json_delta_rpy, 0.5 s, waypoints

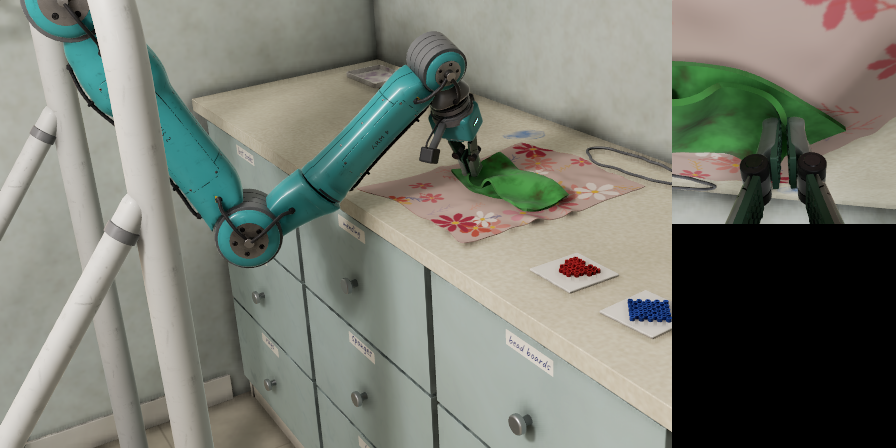R 883 -139 32, 40 22 -89, -49 87 0, 3. Camera 35 -1389 600, 39 83 -40, 89 -46 -9

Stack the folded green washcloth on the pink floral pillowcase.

{"arm": {"position": {"x": 26.0, "y": 23.7, "z": 48.5}, "rotation": {"roll": -6.5, "pitch": -3.6, "yaw": -8.8}, "grip": 0.05}}
